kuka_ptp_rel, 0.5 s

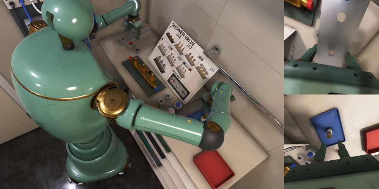R joints 108 68 -118 91 -111 85 -161, 474 -447 909, -1 0 -100, -37 -93 0, 38. L joints 66 18 -34 59 89 -134 -112, 615 251 908, 0 1 -100, 0 100 1, 84. Torso joints 318. Base. Camera -110 -510 1762, 42 36 -84, 71 -70 6

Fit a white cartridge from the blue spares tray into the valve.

R: PTP_REL {A1 -4.16, A2 -4.28, A3 0.81, A4 -7.08, A5 2.53, A6 -3.46, A7 -2.68}
L: PTP_REL {A1 -0.02, A2 0.03, A3 0.01, A4 0.07, A5 0.04, A6 -0.04, A7 0.06}
L: GRIP(73.4)
